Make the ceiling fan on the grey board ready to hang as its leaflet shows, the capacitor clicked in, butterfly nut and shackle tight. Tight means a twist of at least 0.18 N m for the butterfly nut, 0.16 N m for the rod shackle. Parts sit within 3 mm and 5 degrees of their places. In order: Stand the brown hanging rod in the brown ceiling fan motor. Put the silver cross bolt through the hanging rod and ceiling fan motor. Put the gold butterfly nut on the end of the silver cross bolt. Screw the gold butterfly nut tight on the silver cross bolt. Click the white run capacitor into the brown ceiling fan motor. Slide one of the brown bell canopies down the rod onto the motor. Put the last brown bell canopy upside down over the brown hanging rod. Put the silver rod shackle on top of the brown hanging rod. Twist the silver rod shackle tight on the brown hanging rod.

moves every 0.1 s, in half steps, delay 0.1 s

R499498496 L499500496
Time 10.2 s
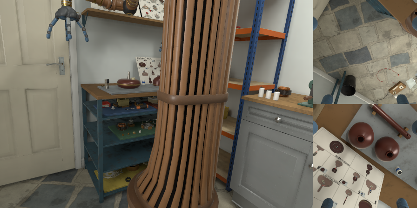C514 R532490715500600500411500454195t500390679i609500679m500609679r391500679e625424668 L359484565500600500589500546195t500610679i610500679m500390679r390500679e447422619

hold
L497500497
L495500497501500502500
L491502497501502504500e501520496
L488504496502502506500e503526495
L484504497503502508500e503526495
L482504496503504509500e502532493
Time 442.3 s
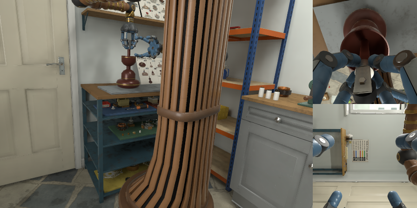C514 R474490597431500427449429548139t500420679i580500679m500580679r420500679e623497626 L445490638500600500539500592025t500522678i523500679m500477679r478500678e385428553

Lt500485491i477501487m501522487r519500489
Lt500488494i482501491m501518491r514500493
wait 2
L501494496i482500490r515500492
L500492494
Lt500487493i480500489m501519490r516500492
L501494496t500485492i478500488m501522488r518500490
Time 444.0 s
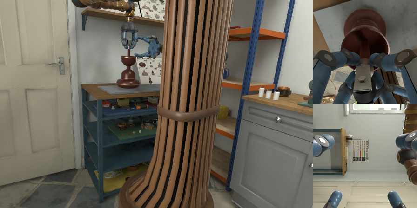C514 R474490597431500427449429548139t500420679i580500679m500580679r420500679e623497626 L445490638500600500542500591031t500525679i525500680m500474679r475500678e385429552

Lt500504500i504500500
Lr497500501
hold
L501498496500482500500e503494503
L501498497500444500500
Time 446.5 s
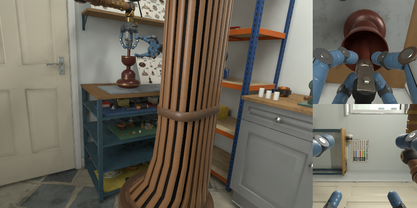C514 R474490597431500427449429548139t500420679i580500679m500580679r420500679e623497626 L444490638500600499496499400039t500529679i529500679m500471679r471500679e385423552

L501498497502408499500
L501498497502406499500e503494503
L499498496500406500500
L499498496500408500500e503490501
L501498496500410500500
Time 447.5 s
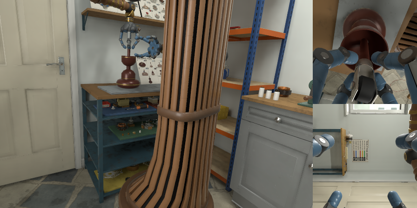C514 R474490597431500427449429548139t500420679i580500679m500580679r420500679e623497626 L445490638500600499598500518039t500529679i529500679m500471679r471500679e386418552

L501498496502434499500
hold
L499498496500496500500
hold
Lt500499500i498500500r501500500
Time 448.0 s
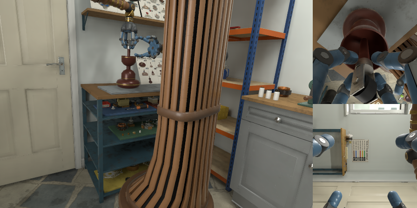C514 R474490597431500427449429548139t500420679i580500679m500580679r420500679e623497626 L445490638500600500584500554039t500529679i529500679m500471679r471500679e386416551

Lt500496500i494500500m500504500r505500500
L501500496
Lt500496500i494500499m500504500r505500500
Lt500496500i499500499m500505500r505500500
Lt500496500r501500499
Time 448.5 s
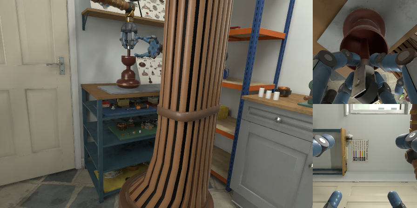C514 R474490597431500427449429548139t500420679i580500679m500580679r420500679e623497626 L445490638500600499584500554030t500525679i524500679m500474679r475500679e386416552

Lt500499500i497500499m500501500r503500499
L499500496501522502500t500493496i486500494m500510494r512500494
L499500496501554502500t500487493i478500489m500520489r521500489
L499498496500570500500t500484490i474500485m500524485r525500485e501508502
L501498496499574498500i476500486m500523486
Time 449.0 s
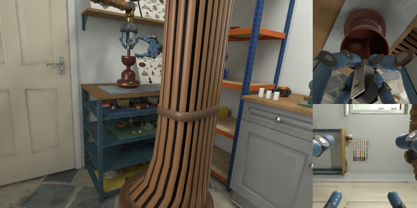C514 R474490597431500427449429548139t500420679i580500679m500580679r420500679e623497626 L444490638500600500596501530026t500522678i523500678m500476678r477500679e386417552

L501498496500574500500t500485491
L501496497502574499500t500485492r524500486e501506502
L501496497500574500500m500522487
L501496496500574500500i476500486
L501496496500574500500e501508502
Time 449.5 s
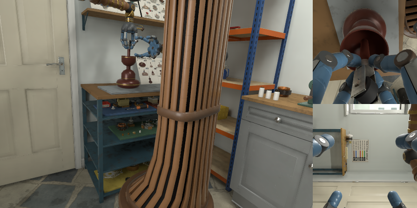C514 R474490597431500427449429548139t500420679i580500679m500580679r420500679e623497626 L444490638500600500592500460025t500522678i522500678m500477678r477500678e385419552

L499496496500574500500
L499496498500574500500
L499496498500572500500e504504505
L501496497500572500500
L501496496500574500500
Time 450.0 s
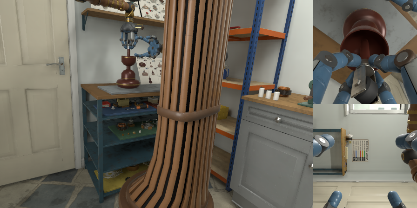C514 R474490597431500427449429548139t500420679i580500679m500580679r420500679e623497626 L444490638500600500543500410025t500522678i522500678m500477678r477500678e385421552

L501496496500574500500e501510502
L499498498500574500500
L499498498500574500500e504506505
L501496497500574500500i476502486r524497486
L501498496502574499500e504502505
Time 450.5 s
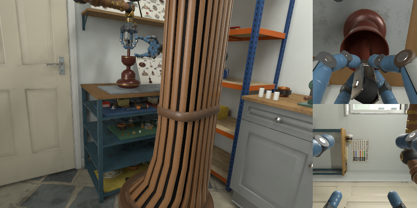C514 R474490597431500427449429548139t500420679i580500679m500580679r420500679e623497626 L444490638500600499474500404025t500522678i522497678m497477678r477504678e385423552

L501498496502574499500i477507487m506522488r524492487
L501498496500576500500i478509487m509522488r524491487
L501498497500574500500i478511487m511522487r524489486e504504505
L501498497500560500500
L501498496500494500500i478515486m514522487r522485487
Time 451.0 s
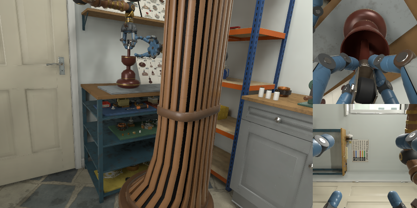C514 R474490597431500427449429548139t500420679i580500679m500580679r420500679e623497626 L444490638500600500418500442024t500521678i522492678m493478677r480507677e385425552

Li476519486m515521488r519484489
Li475519485r518483489
hold
Lt500485491i474518484m513521487
hold
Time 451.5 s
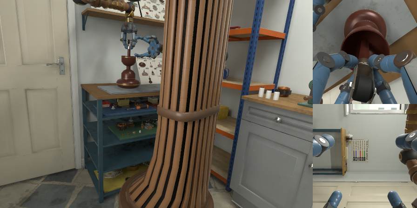C514 R474490597431500427449429548139t500420679i580500679m500580679r420500679e623497626 L444490638500600499424500435024t500522678i524494679m497478677r481503677e385425552

L501498496500490500500i473518484m513520488r517485490
L501498496500476500500
L501498496501470502500
L501500496501470502500m511520488r515490491e503496503
L501500496502480499500m509517489r509504495
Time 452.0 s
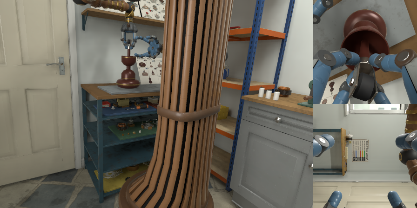C514 R474490597431500427449429548139t500420679i580500679m500580679r420500679e623497626 L444490638500600499438499422025t500524678i526501679m502480677r485488674e385425552

Lt500482490i471510483m508517490r506508497
Li471507483m506516490r506510497
Li471506483m505516491r506511497
hold
Li471505483m505514492r506512498
Lt501480489i470504482r505513497
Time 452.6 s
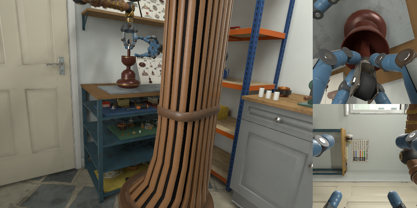C514 R474490597431500427449429548139t500420679i580500679m500580679r420500679e623497626 L444490638500600500443500418025t500525679i526503679m504481676r485491675e385425552

Li470503483r505514498
L499500498500500500500t501480489m504513493r505515497
L499500498500490500500
L499500498500480500500t501480489i470502482m504512493r506515497
L499500496502484499500
L501500496t501480489i470502482m504512494r508514496
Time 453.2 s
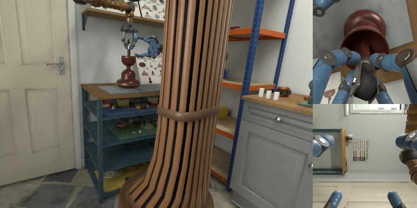C514 R474490597431500427449429548139t500420679i580500679m500580679r420500679e623497626 L444490638500600499449499414025t500525679i526502679m504480676r483495676e385425552

L501500496500498500500t501480489i470502482m504511494
Lt502480489
Lt502480489
Lt502480489m503511494r508514496
Lt502480489
